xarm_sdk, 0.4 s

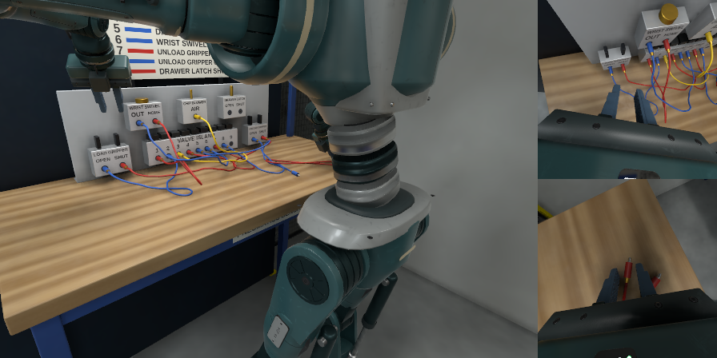R 290 -371 16, -11 -56 -82, -98 18 1, 30. L 488 285 228, 50 -24 -83, -43 -90 0, 26. Base. Camera -289 499 345, 68 -63 -38, -67 -74 3
right.set_servo_cartesian([289.9, -370.7, 15.7, 179.5, -34.7, -100.1])
right.set_gripper_position(232)
left.set_servo_cartesian([488.2, 285.0, 227.6, 179.9, -33.5, -25.3])
left.set_gripper_position(200)
base.move(0.0, 0.0, 0.0)

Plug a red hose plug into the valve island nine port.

right.set_gripper_position(0)
left.set_servo_cartesian([488.3, 284.9, 227.6, 179.9, -33.5, -25.3])
base.move(0.1, 0.0, 0.0)
